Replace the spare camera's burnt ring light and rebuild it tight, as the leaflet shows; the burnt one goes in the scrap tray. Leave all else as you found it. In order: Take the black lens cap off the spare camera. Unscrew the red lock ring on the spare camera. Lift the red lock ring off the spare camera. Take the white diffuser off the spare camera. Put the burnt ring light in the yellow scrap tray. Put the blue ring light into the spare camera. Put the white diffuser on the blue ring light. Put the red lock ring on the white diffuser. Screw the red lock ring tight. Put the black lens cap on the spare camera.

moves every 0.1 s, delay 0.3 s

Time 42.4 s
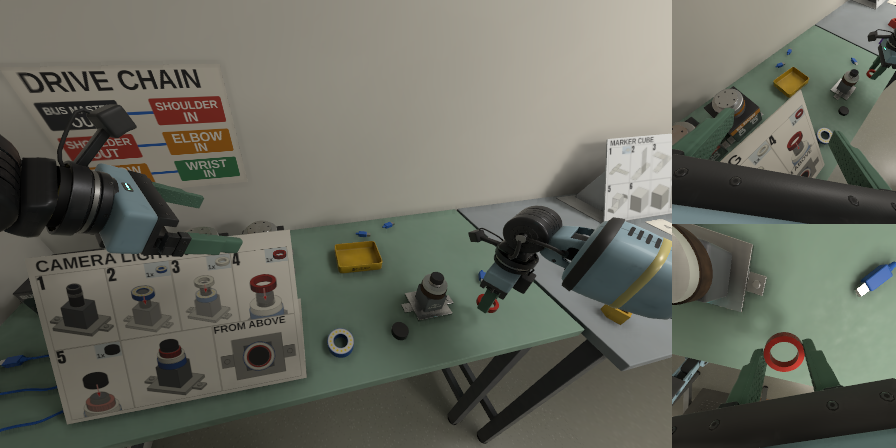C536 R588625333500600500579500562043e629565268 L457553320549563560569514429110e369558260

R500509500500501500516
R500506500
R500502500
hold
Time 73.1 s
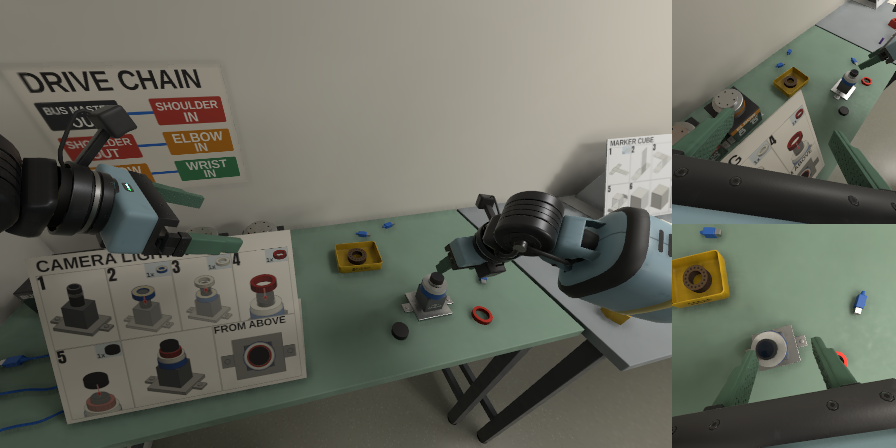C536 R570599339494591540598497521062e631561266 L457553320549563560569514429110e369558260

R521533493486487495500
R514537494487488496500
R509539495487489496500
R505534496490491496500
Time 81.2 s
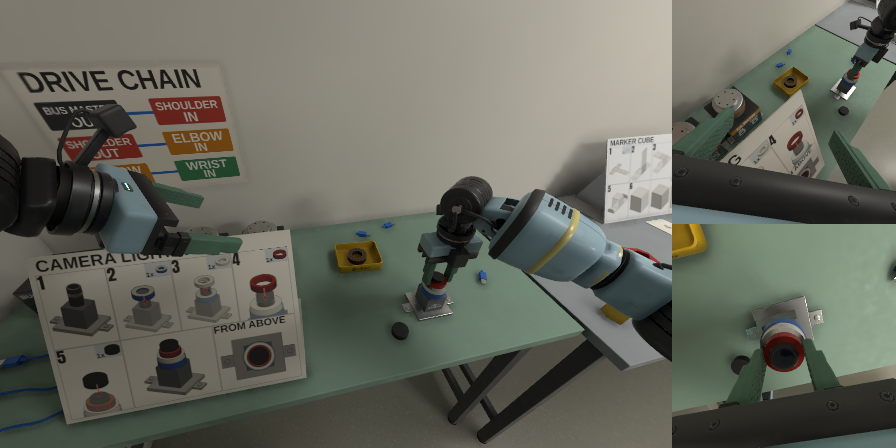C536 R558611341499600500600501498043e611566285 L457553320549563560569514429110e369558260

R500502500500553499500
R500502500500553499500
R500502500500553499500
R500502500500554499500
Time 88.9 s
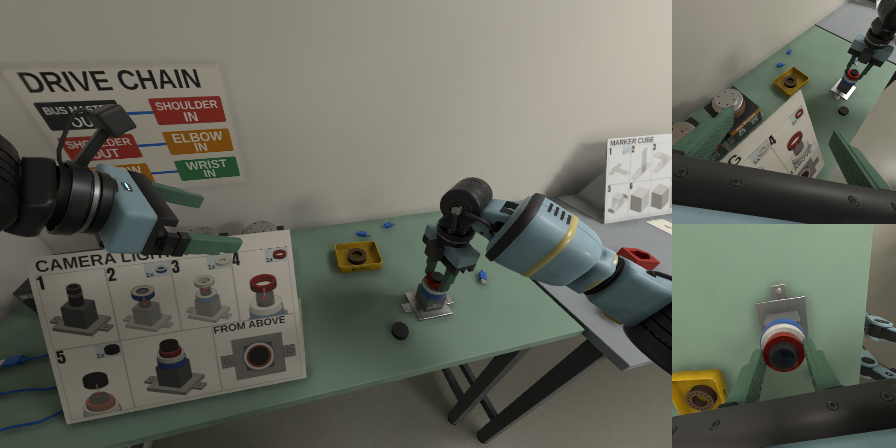C536 R558611341499600501511501401044e610569284 L457553320549563560569514429110e369558260

hold
R500500500500502500500
hold
hold
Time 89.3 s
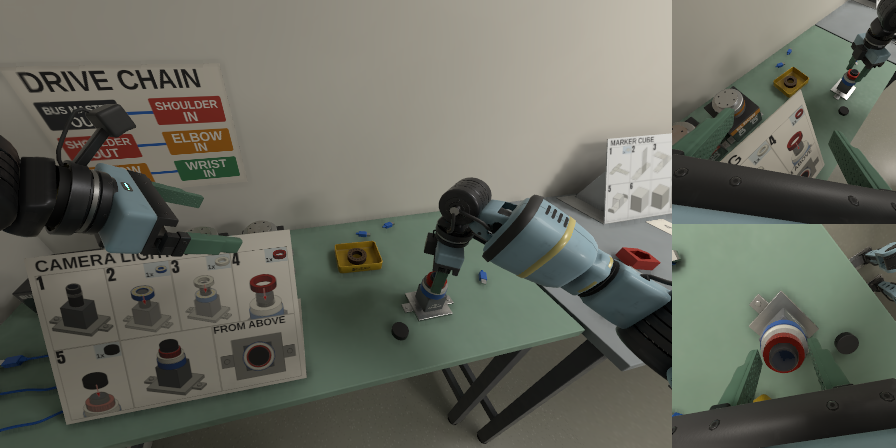C536 R558612341500600500464500407054e608571284 L457553320549563560569514429110e369558260

hold
R500500500500477500500
R500500500500455500500
R500500500500447500500
R500499500499447500500
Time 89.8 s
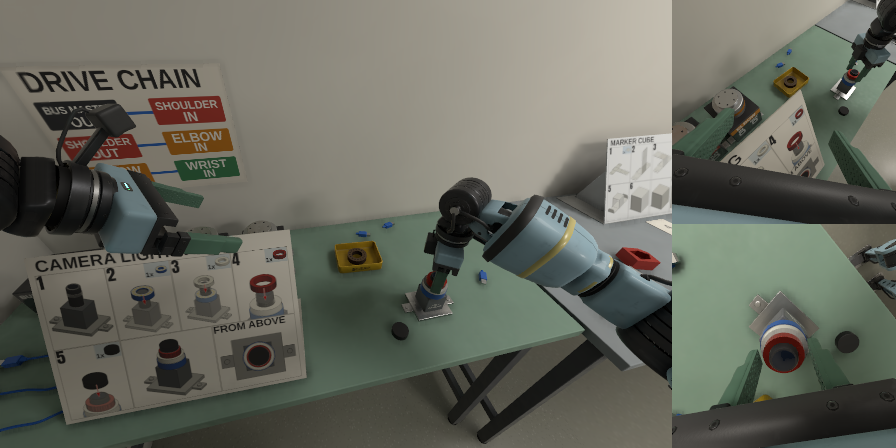C536 R558612341500600500466500406054e609571284 L457553320549563560569514429110e369558260

R500499500499446500500
R500500501500446501500
R500500500500446501500
R500500500500447500500
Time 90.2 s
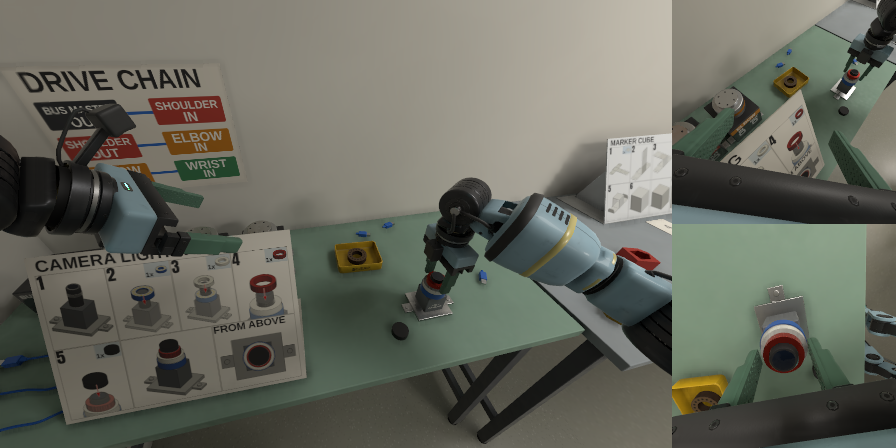C536 R558611341500600500542500409054e610568285 L457553320549563560569514429110e369558260

R500500500500446500500
R500500500500446500500
R500499500500446500500
R500500500499446500500
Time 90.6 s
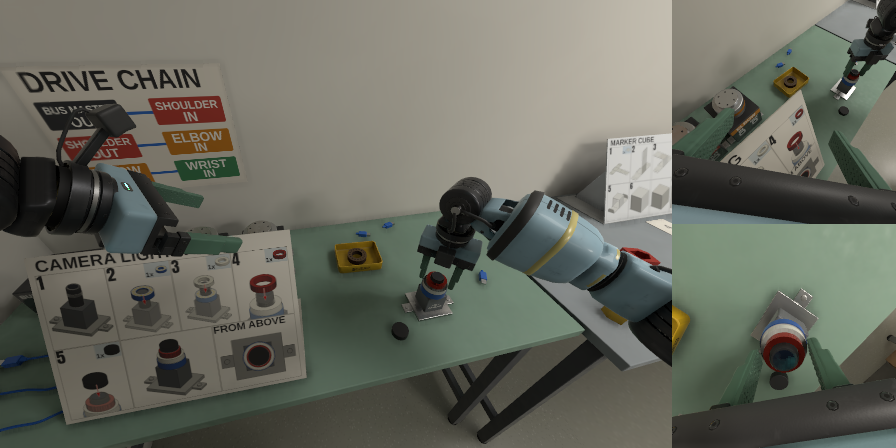C536 R558612341500600500594500467054e610566285 L457553320549563560569514429110e369558260

R500500500499446501500
R500500500500447501500
R500500500500446500500
R500500500500446500500
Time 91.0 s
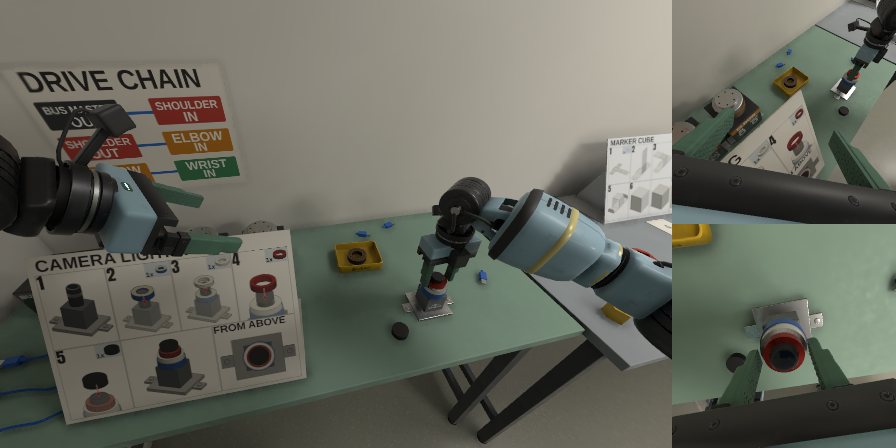C536 R558611341500600500589500545054e611564285 L457553320549563560569514429110e369558260

R500500500500446500500
R500499500500446501500
R500499500499446501500
R500500500499447500500
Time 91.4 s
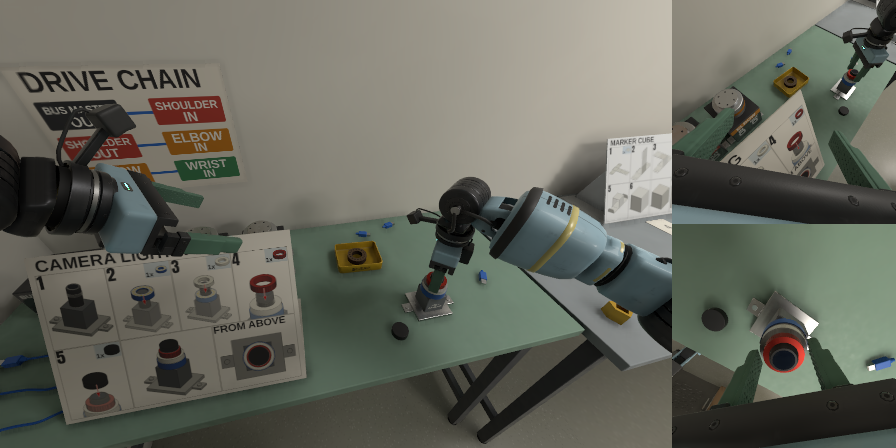C536 R558612341500600500531500595054e611563285 L457553320549563560569514429110e370558260

R500500500500447500500
R500500500500446500500
R500500500500446500500e501493500
R500500500500446500500
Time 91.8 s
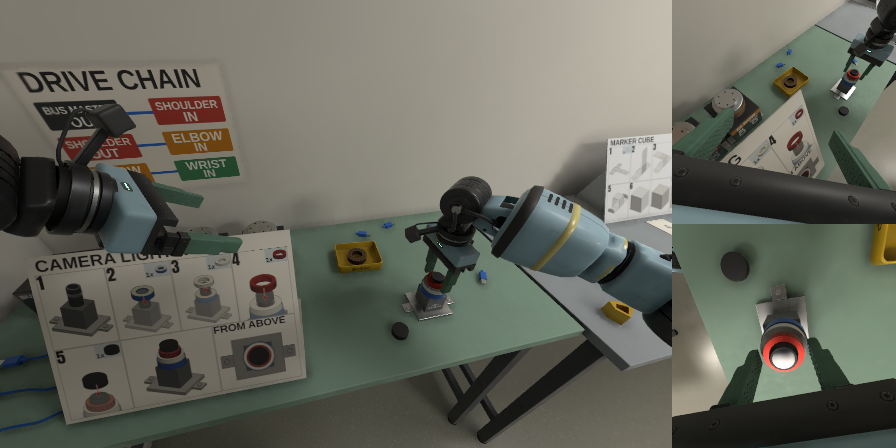C536 R558611341500600500453500588054e611561285 L457553320549563560569514429110e369558260

R500499501500447500500
R500501500499447500500
R500499500499446500500
R500500500500449500500
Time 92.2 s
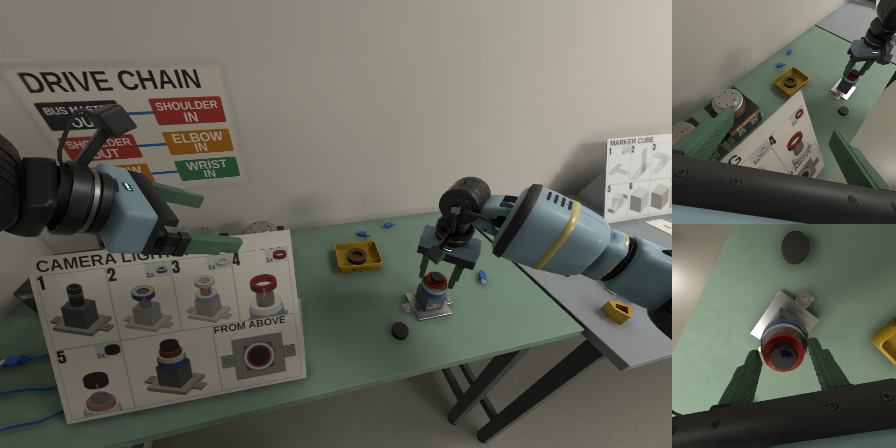C536 R558612341500600500404500528054e612559286 L457553320549563560569514429110e369558260

R500500500500468500500
R500500500500489500500
R500500500
R500500500500500500478
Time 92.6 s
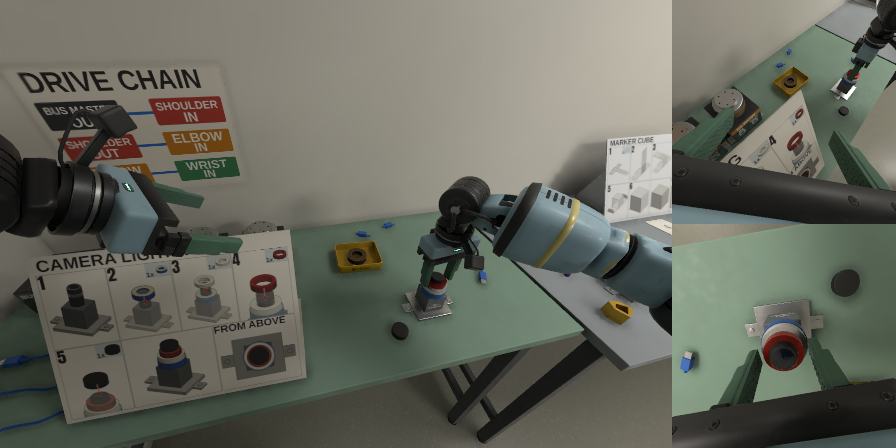C536 R558612341500600500410501456054e612558286 L457553320549563560569514429110e369558260

hold
hold
hold
hold
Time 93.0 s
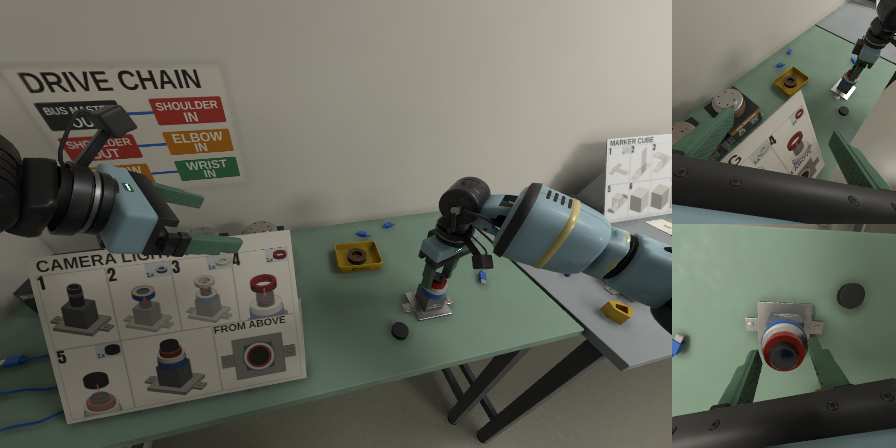C536 R558611341500600500412500452050e612558286 L457553320549563560569514429110e369558260

hold
R500500500500522500500
R500500500500545500500
R500500500500554500500
R500500500500554500500
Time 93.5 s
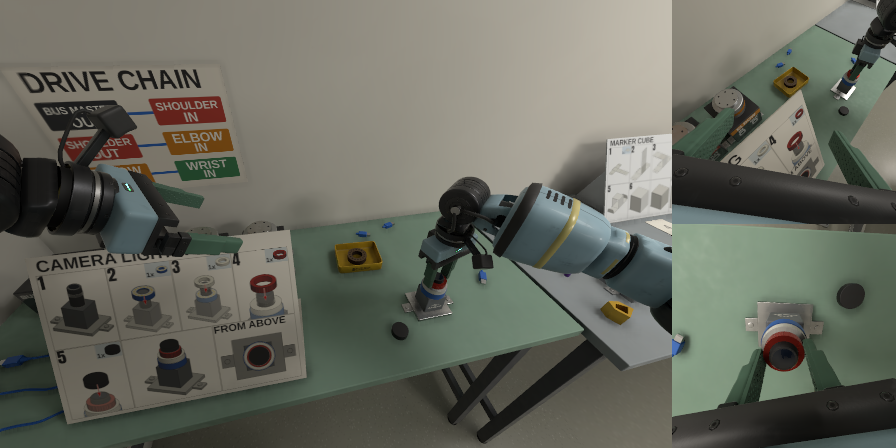C536 R558611341500600500407500463044e612559286 L457553320549563560569514429110e369558260

R500500500500553500500
R500500500500554500500
R500500500500554499500
R500500500500554499500
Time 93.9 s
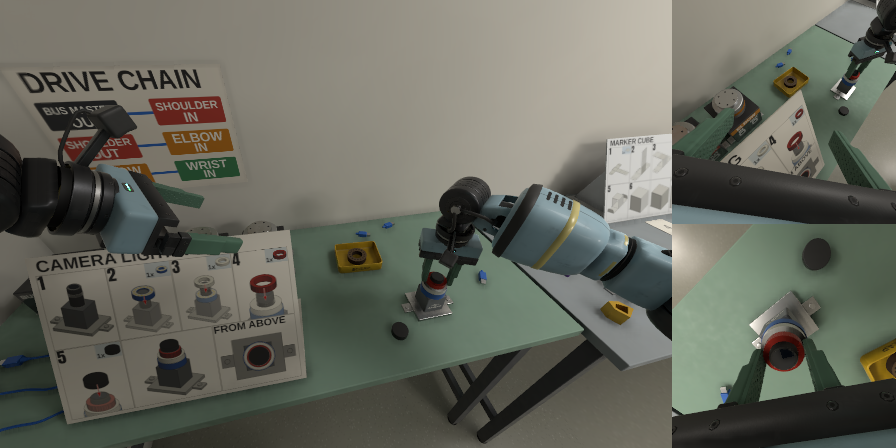C536 R558611341500600500409500540044e612560286 L457553320549563560569514429110e369558260

R499500500500554499500e500500500
R499500500500554499500
R499500500500553499500
R499500500500554500500
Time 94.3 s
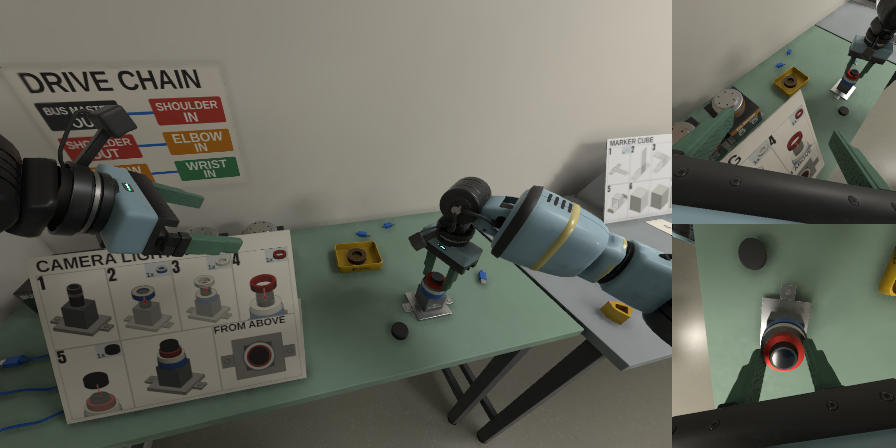C536 R558611341500600500466500594044e611561285 L457553320549563560569514429110e369558260

R499501500500554500500
R499501500501554500500
R499501501501554500500
R499501501501554499500
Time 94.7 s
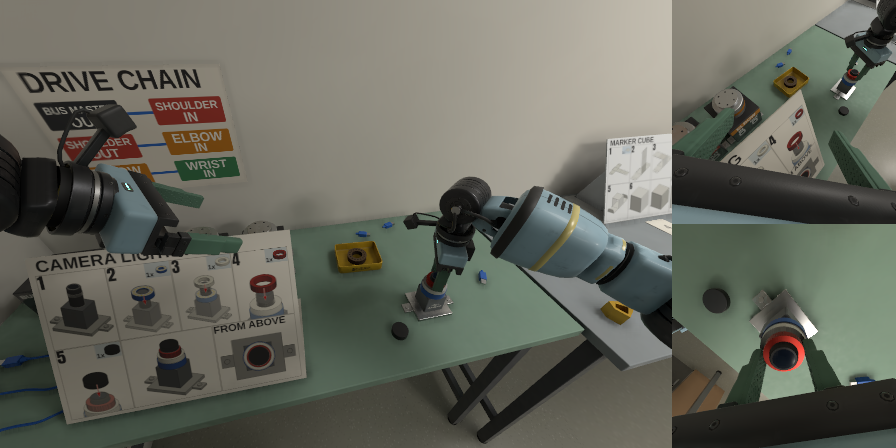C536 R558611341500600500543500591044e611563285 L457553320549563560569514429110e369558260

R500501501501554499500
R500501501501554499500
R500501501500554499500
R500501501500554499500
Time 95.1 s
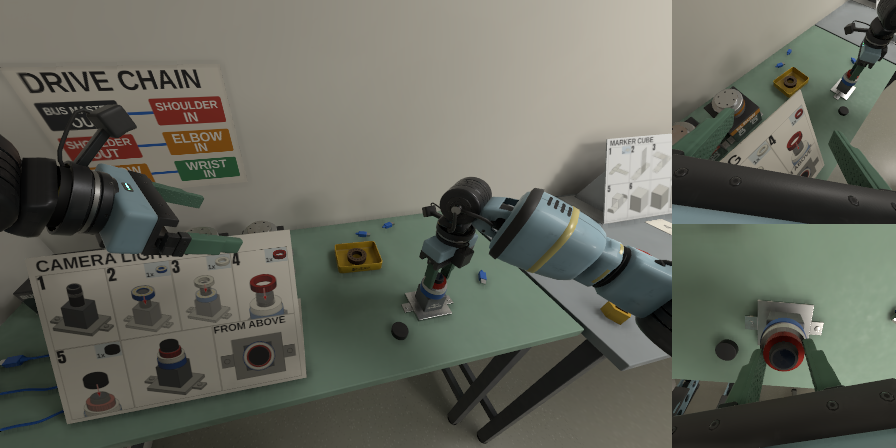C536 R558611341499600500591501542044e611564285 L457553320549563560569514429110e369558260

R500501501500554499500
R500501501500554498500
R500501501500554498500
R500501501500554499500
